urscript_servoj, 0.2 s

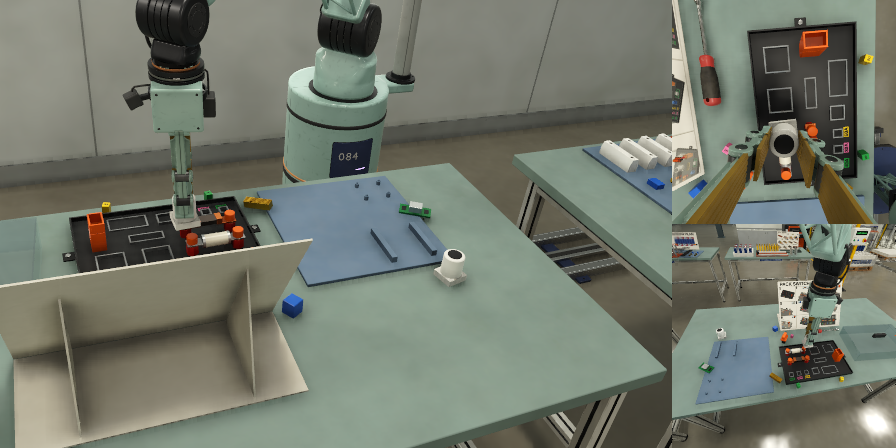R joints 45 37 91 1 53 57, 612 -576 932, 0 2 -100, -98 22 1, 40. Torso joints 5. Base. Camera 1671 -789 1617, -74 37 -56, 38 92 10
servoj([0.7865, 0.6461, 1.5886, 0.0177, 0.9255, 0.9926])
rq_move(196)
set_torso([0.005])
set_base([0.000, 0.000, 0.0000])

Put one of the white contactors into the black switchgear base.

servoj([0.8144, 0.6963, 1.5259, 0.0025, 0.9226, 1.0089])
rq_move(210)
set_base([0.000, 0.000, 0.0001])
